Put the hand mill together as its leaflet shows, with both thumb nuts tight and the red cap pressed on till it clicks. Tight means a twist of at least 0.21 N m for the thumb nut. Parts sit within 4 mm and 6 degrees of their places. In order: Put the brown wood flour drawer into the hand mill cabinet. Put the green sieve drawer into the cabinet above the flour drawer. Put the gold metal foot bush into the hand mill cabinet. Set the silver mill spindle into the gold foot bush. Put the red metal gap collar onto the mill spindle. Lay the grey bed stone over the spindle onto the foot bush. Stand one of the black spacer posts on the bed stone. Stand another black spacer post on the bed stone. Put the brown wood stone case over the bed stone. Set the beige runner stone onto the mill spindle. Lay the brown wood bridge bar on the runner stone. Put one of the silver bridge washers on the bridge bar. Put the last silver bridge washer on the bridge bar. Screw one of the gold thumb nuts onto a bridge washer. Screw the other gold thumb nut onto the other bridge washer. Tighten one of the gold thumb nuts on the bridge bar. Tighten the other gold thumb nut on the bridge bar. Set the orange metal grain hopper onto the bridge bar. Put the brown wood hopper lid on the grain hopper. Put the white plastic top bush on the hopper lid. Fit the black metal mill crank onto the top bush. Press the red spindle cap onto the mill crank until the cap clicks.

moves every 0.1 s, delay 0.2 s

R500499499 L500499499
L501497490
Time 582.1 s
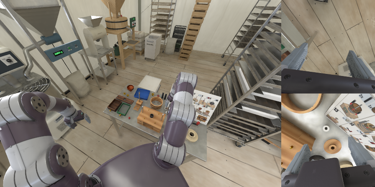C547 R569679384500600500592500539094e553572339 L392659325500600500408500461094e416551284

L502493477
L503488462
L504484450
R499498498 L505484448
L504487452
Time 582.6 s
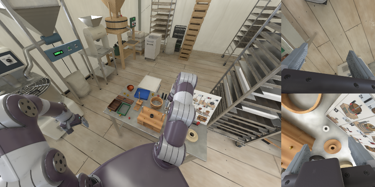C547 R569679384500600500592500539094e553572339 L394656314500600500408500461094e418547277

L503490461
L503493471
L502496482
hold
L500499497
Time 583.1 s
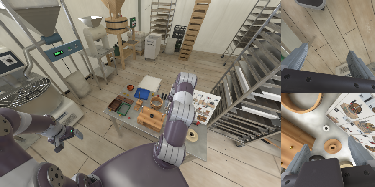C547 R569679385500600500592500539094e553572339 L396650293500600501408500461094e424538261

hold
hold
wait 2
L499499497
hold
hold
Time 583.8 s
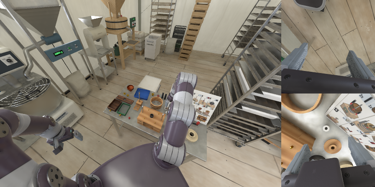C547 R569679384500600500592500539094e553572339 L396650293500600500408500461094e424538261

hold
B500500497
B500500489
B500499479
B500499468
B500499458
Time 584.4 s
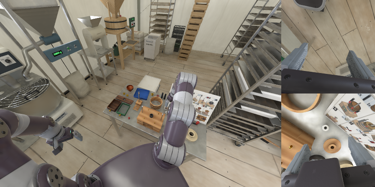C547 R569679384500600500592500539094e554572339 L396650292500600500408500461094e424538261

B500499448
B500498440
B500498433
B501498426
B501498422
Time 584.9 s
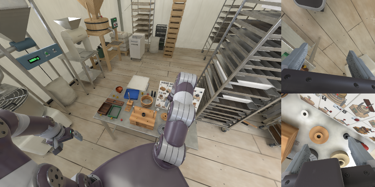C547 R569679384500600500592500539094e556572338 L396650292500600500408500461094e425538262

R500499499 B500498421
B500498419
B500498419
B500498422
B500498425
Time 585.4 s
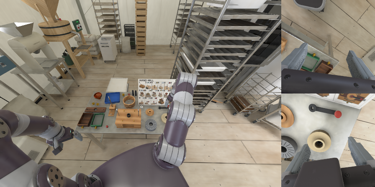C547 R569679384500600500592500539094e553572339 L396650292500600500408500461094e424538260

B500498430
B500498436
B500498445
B500499453
B500499462
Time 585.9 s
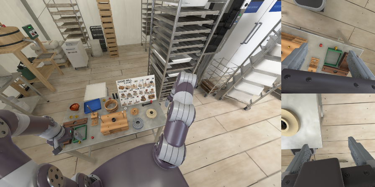C547 R569679384500600500592500539094e555572338 L396650292500600500408500461094e424538262

B501499473
B501500484
hold
hold
hold
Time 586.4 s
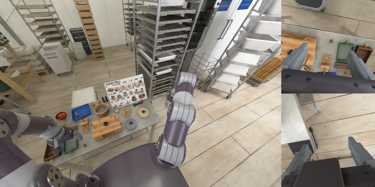C547 R569679384500600500592500539094e552572339 L395650292500600500408500461094e423538260

hold
hold
hold
L485510497500493500460
L469521496500485500460
